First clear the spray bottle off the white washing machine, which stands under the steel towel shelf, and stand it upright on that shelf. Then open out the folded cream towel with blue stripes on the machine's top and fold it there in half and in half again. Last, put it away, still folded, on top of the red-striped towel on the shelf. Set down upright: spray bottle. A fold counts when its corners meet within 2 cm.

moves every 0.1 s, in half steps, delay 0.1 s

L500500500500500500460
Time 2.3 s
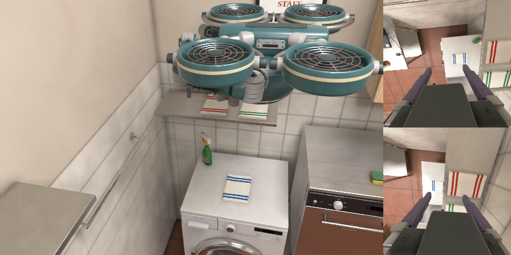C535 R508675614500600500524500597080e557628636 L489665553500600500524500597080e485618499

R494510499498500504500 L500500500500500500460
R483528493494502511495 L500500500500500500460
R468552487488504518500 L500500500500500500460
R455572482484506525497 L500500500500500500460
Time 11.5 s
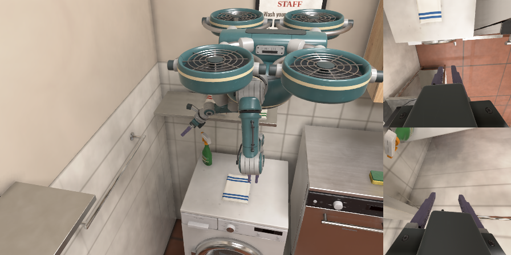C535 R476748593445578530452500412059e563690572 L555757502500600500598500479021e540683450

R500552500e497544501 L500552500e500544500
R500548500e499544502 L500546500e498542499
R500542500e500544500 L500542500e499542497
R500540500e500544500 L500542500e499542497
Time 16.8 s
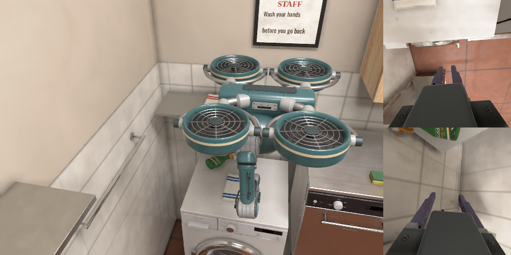C535 R514786629452541578415500447059e589740561 L555813502500600499598500479021e541739450

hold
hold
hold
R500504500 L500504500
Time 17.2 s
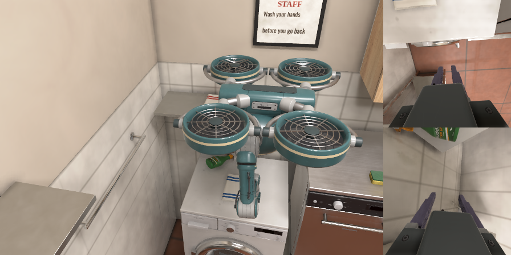C535 R514786629452541578415500447059e589740561 L555813502500600499598500479021e540739450

R500514500e500514500 L500514500e499512497
R500530500e500530500 L500530500e499530497
R500546500e500544500 L500546500e498544499
R500558500e497548501 L500558500e499546502
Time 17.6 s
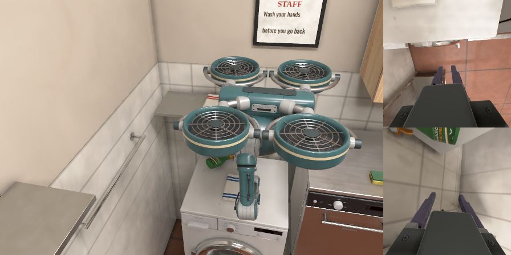C535 R514790629452541578415500447059e589742561 L555817502500600500598500479021e540742450

R500554500e497546501 L500552500e500544500
R500546500e500544500 L500546500e501542498
R501542498e501542498 L502542501e499542497
R501544498e501544498 L500544500e499542497
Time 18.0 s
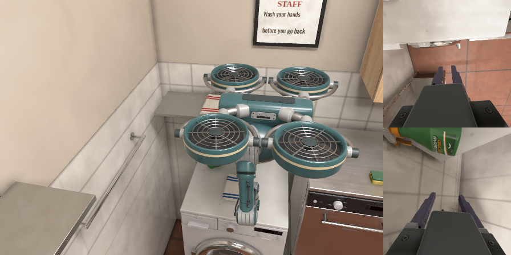C535 R514801629452541578415500447059e588754561 L555828502500600499598500479021e541753451

R500542500e501544498 L500542500e499544497
R500532500e504542500 L500532500e498542495
R500518500e505530498 L500518500e498528495
hold
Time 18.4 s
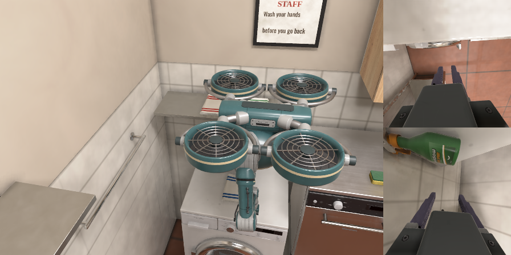C535 R514808629452541578415500447059e589760561 L555835502500600500598500479021e540760451

hold
hold
hold
hold
R505504503496506503500
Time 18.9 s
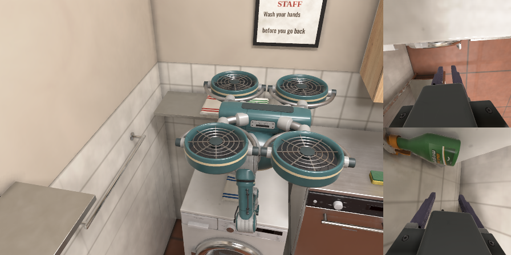C535 R514808629452541578415500447059e589762561 L555835502500600500598500479021e540761450

R511506506491512504500e497502505
R516510509486520508500e499504511
R521512512483526511500e498504512
R525514513479530514500e491506504
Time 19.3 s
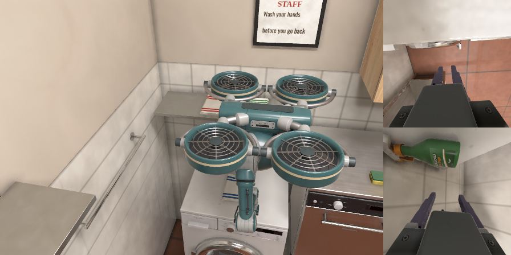C535 R516810630458544579411493456059e589762562 L555835502500600499598500479021e540761450

R526514512479530514497e489504496
R524514511479530514500e488506500
R524514511479532514496e491506509
R525514513479532514500e491506509
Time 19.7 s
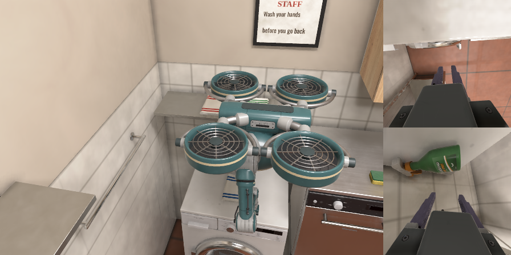C535 R521812633470553579405479477059e587763562 L555835502500600499598500479021e540761450

R526514512481530515500
R525514509482530513500
R523514508480530512500
R524514511479530514500e489506512
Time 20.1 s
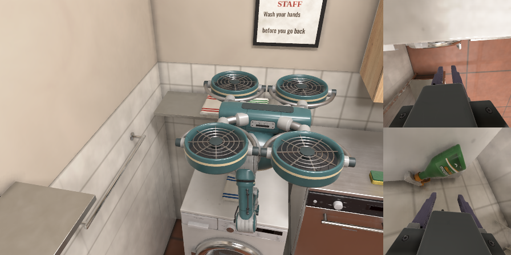C535 R526815635482562576405468505055e584764562 L555835502500600499598500479021e540761450

R524514511479530514497e495506522
R524514511480530512500e494506519
R522514510480530512500
R522512510479530514500
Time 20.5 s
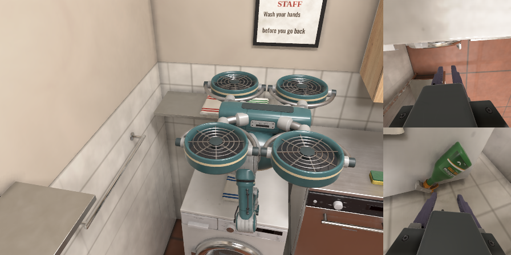C535 R531818637491572569412462529052e582766566 L555835502500600499598500479021e540761450

R523514508479530514497
R523514508479530514500
R523514508480530512500
R521512507482530513500
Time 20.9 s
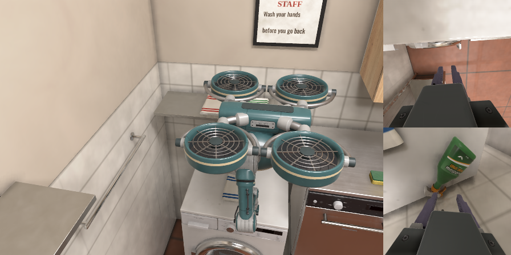C535 R536821639498581559424460552049e579767568 L555835502500600499598500479021e540761450

R521514507482530513500
R521514507479530514500
R519512506479528514497
R517510507483524511500
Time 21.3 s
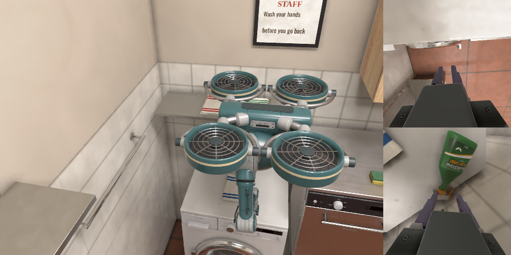C535 R540824640501588547441462571049e576768571 L555835502500600499598500479021e540761450

R511508504489518508500
R506504501494510503500
R503500499
hold
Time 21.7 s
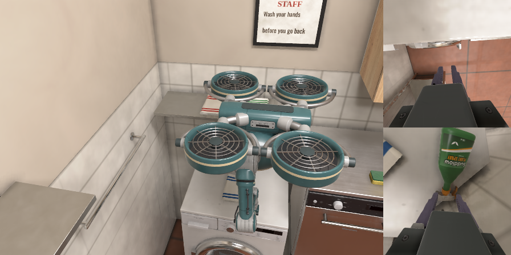C535 R541825641502591542448465578046e575768572 L555835502500600499598500479021e540761450

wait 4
R501500503
R503500511501502498500e487502500
R507496524502504496500e471504503
R509496537502506492500e457506508
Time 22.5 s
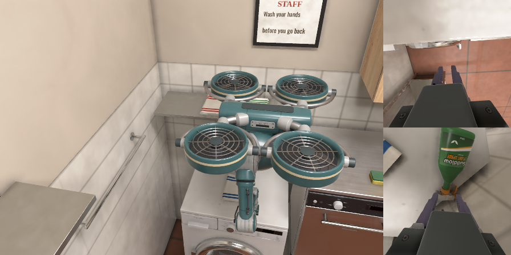C535 R542824642502591542448465578046e574768573 L555835502500600499598500479021e540761450

R513496543500508491500e444504515
R515500540496510491500e429502518
R514506528490510490500e421496519
R507514513484508491500e419490519
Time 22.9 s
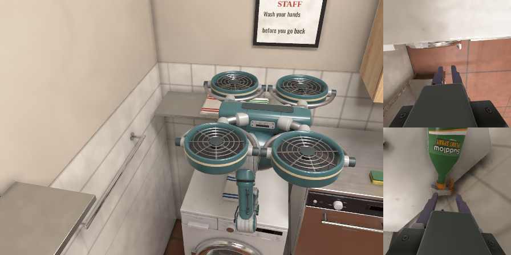C535 R544824650509590542451468581046e563769575 L555835502500600499598500479021e540761450

R495520497480504496500e420484518
R484524480476500498500e425482516
R477522471477498501500e436480513
R474518472478498502500e451482510
